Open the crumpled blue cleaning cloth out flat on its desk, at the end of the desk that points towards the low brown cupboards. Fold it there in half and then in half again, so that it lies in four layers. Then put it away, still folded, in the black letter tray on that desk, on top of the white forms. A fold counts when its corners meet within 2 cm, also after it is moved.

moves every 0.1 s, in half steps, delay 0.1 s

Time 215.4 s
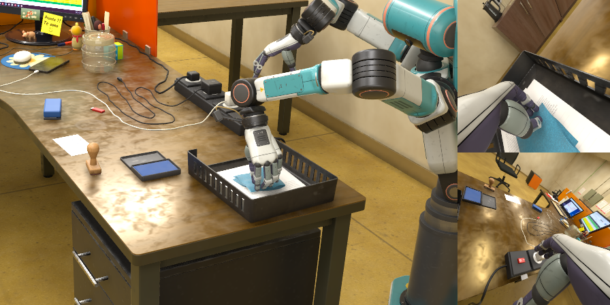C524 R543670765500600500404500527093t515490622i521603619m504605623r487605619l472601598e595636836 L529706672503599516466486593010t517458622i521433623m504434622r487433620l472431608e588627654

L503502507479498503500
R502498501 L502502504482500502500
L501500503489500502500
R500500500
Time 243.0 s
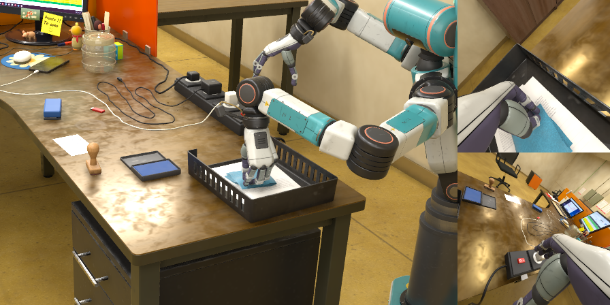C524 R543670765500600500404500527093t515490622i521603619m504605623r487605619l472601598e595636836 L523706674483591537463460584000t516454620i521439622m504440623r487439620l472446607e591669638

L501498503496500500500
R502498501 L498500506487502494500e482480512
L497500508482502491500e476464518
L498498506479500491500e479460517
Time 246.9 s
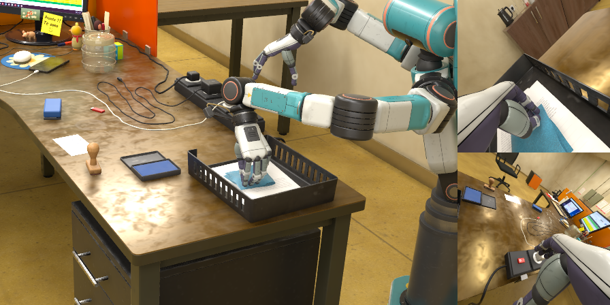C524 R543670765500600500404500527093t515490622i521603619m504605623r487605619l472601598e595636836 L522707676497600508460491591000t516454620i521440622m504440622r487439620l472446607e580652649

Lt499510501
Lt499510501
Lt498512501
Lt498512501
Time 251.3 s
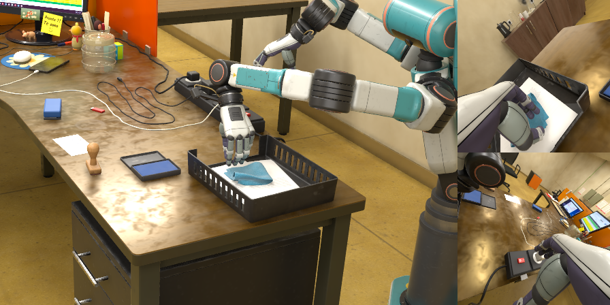C524 R543670765500600500404500527093t515490622i521603619m504605623r487605619l472601598e595635836 L512702694499600503469497595021t512476622i521440622m504440623r487439620l472446607e569644668

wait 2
Lt500493501i500497500r500507497l501500500
Lt501491500
Lt501491500i499497500r501507497l501500500
Lt502489498i499497500r501507497l501500500
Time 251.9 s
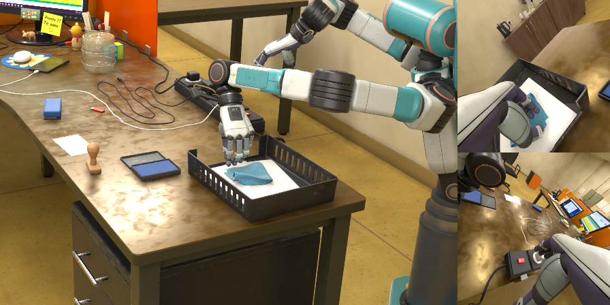C524 R543670765500600500404500527093t515490622i521603619m504605623r487605619l472601598e595635836 L512702694499600503469497595016t513469623i521437623m504440623r487445617l473446607e569644668

Lt502489498i500497500r501507497
Lt502490498i500497500r501507496
Lt501494499i500497500r501507496
Li500495500r501507496
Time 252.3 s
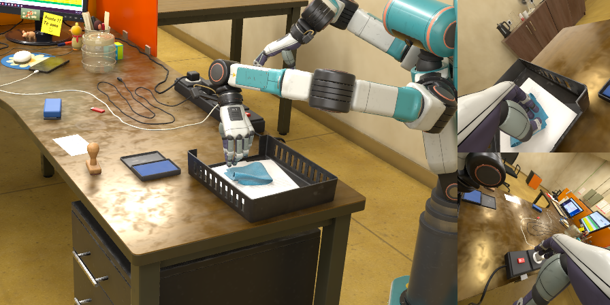C524 R543670765500600500404500527093t515490622i521603619m504605623r487605619l472601598e595635836 L512702694499600503469497595007t515459621i520434623m504440623r489452614l474446607e569644668

Li500495500r501506496
Li500494500
Li501492500r500502498
Li501492500r500502498
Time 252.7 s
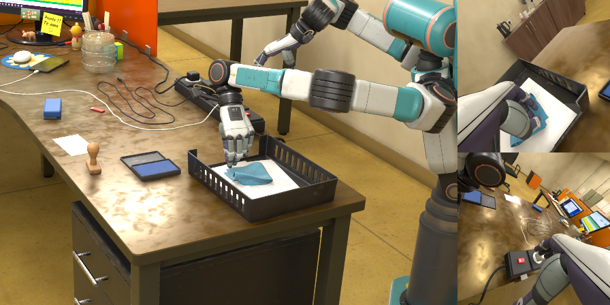C524 R543670765500600500404500527093t515490622i521603619m504605623r487605619l472601598e595635836 L512702694499600503469497595007t515456620i520428623m504440623r490460609l474446607e569644668

L500500504i501492500
L489504521496500500500i500494500r500501498
L479510536494502498500
L484514528i500497500
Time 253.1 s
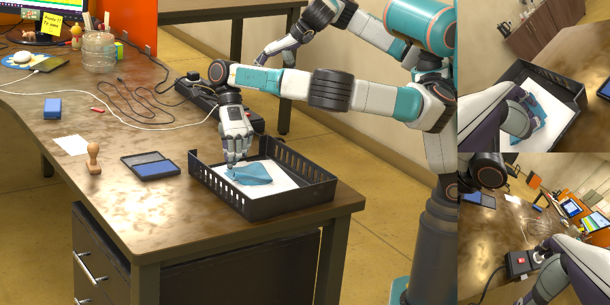C524 R543670765500600500404500527093t515490622i521603619m504605623r487605619l472601598e595635836 L510703697499600501469499595012t515456620i521419623m504440623r490462607l474446607e566644673

L496516509498500499500
L501510498
R503498499 L503504499
hold
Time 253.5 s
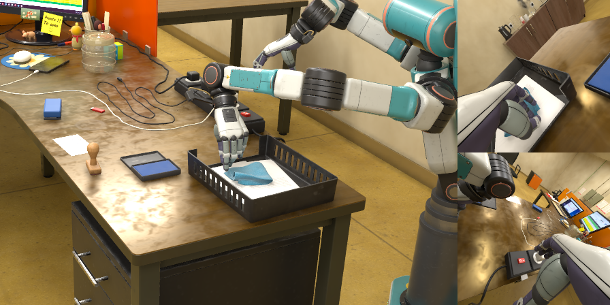C524 R543670765500600500404500527093t515490622i521603619m504605623r487605619l472601598e595635836 L509705699500600500469500595013t515456620i521417623m504440623r490462606l474446607e565645675

L499500502
hold
hold
hold
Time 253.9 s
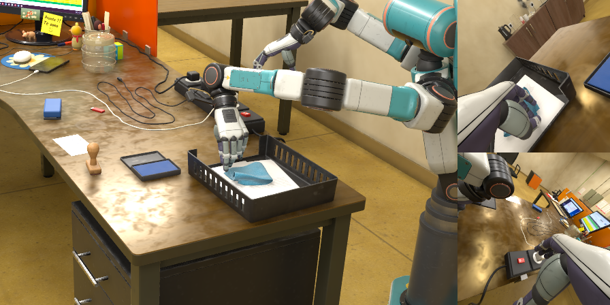C524 R543670765500600500404500527093t515490622i521603619m504605623r487605619l472601598e595635836 L509706699500600500470500595013t515456620i521417623m504440623r490462606l474446607e565646675

hold
L503498499
L504500498
L502504497
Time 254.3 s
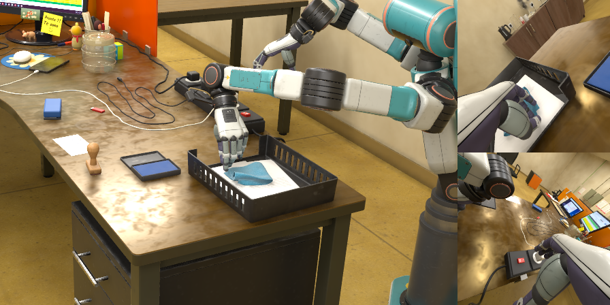C524 R543670765500600500404500527093t515490622i521603619m504605623r487605619l472601598e595635836 L509706699500600500470500595013t515456620i521417623m504440623r490462606l474446607e565646675

L501510498501498498500
L503510499
L503506499
L501504498
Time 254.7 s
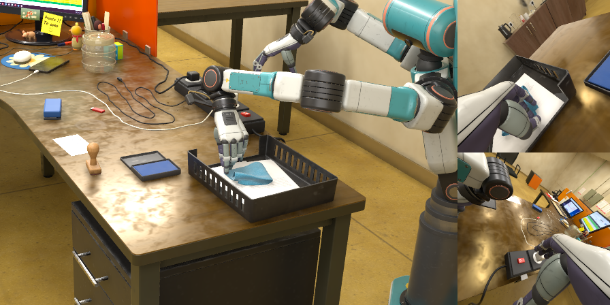C524 R543670765500600500404500527093t515490622i521603619m504605623r487605619l472601598e595635836 L510708699501600500469500595013t515456620i521417623m504440622r490462606l474446607e565647674

L500504500e501494503
L500504500
hold
hold
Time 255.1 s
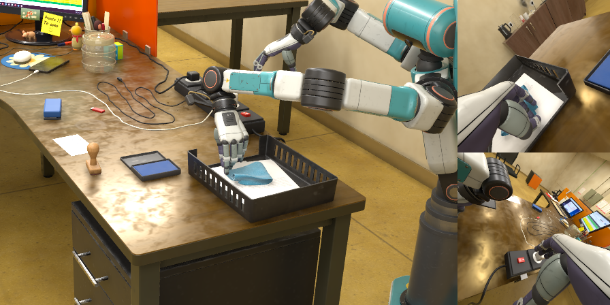C524 R544670766500600500404500527093t515490622i521603619m504605623r487605619l472601598e596636836 L510708699501600500469500595012t515456620i521416623m504441622r490462606l474446607e565646675

L500502500
hold
hold
hold
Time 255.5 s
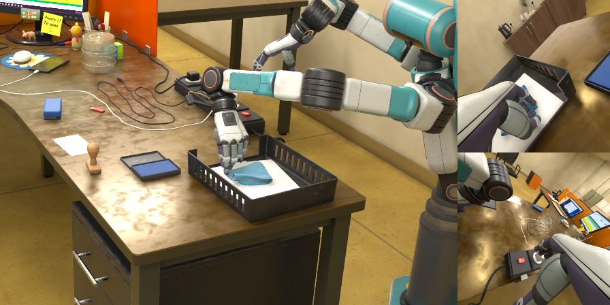C524 R543670765500600500404500527093t515490622i521603619m504605623r487605619l472601598e596636836 L509708699501600500469500595012t515456620i521416623m504441622r490462606l474446607e565646675

L500504500502500497500
L500504500503500492500
hold
hold
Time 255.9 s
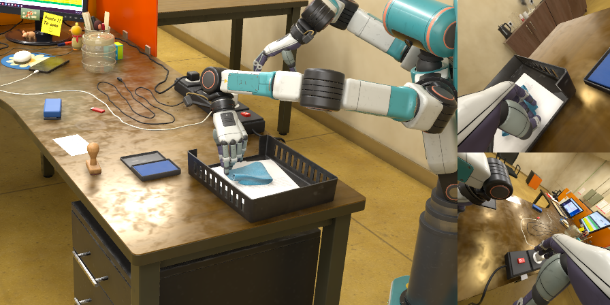C524 R543670765500600500404500527093t515490622i521603619m504605623r487605619l472601598e595636836 L509708699505600501469500595012t515456620i521416623m504442622r490462606l474446607e564646676

hold
Li500507500
hold
Li500507500
Li500504500
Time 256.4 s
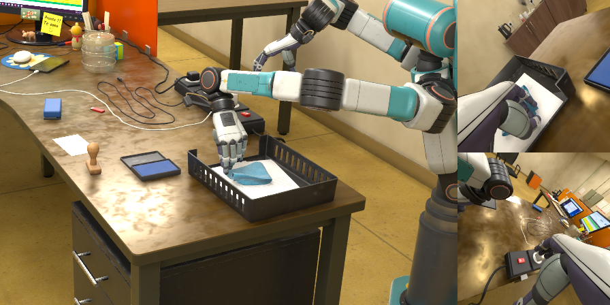C524 R543670765500600500404500527093t515490622i521603619m504605623r487605619l472601598e595636836 L509708699505600501469500595009t515456620i521422623m504442622r490462606l474446607e564646676

Li500503500
hold
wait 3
Li500504500
hold
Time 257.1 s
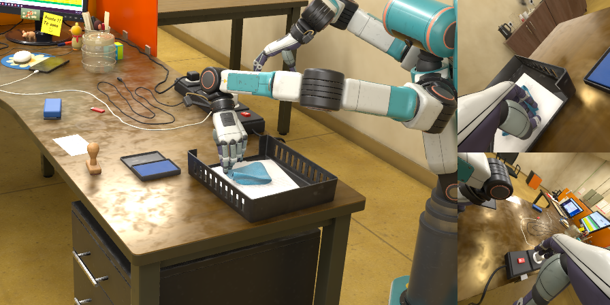C524 R543670765500600500404500527093t515490622i521603619m504605623r487605619l472601598e595636836 L509708699505600501469500595008t515456620i521424623m504442622r490462606l474446607e564646676

hold
hold
hold
hold
hold
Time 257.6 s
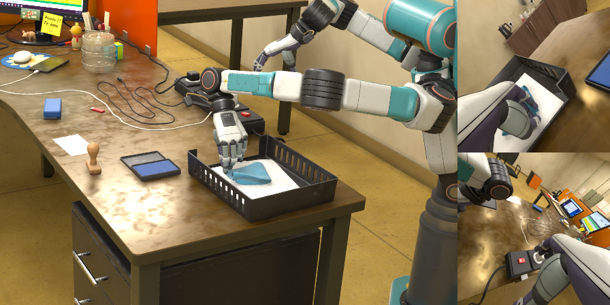C524 R543670765500600500404500527093t515490622i521603619m504605623r487605619l472601598e595636836 L510708698505600501468500595007t515456620i521426623m504442621r490462606l474446607e565646676

hold
hold
L499500502
L499494502
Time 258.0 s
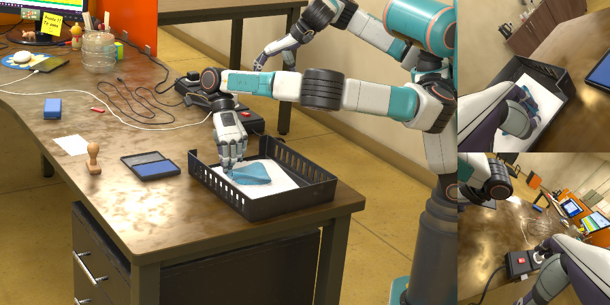C524 R543670765500600500404500527093t515490622i521603619m504605623r487605619l472601598e595636836 L509708699505600501469500595007t515456620i521426623m504442622r490462606l474446607e564646676

L500488500
L502482497
L508474488
L514472478
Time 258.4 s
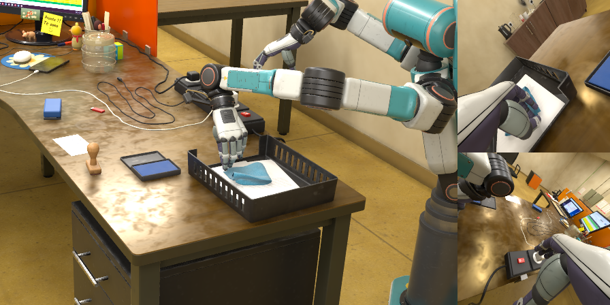C524 R543670765500600500404500527093t515490622i521603619m504605623r487605619l472601598e595636836 L509705698505600501469500595007t515456620i521428623m504440622r490462606l474446607e565645676

L521478468
L523486460
L520494465
L512498477
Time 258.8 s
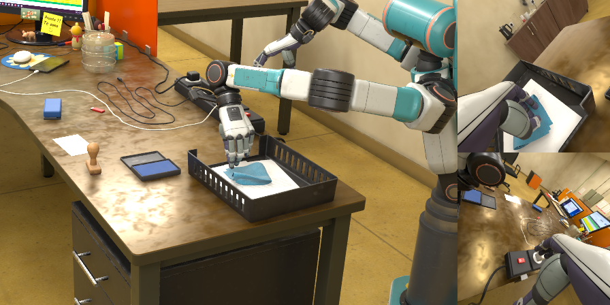C524 R543670765500600500404500527093t515490622i521603619m504605623r487605619l472601598e595636836 L514701691504600502469500595007t515456620i521428623m504440623r490462606l474446607e568644669

L508498488
L505498496
hold
hold
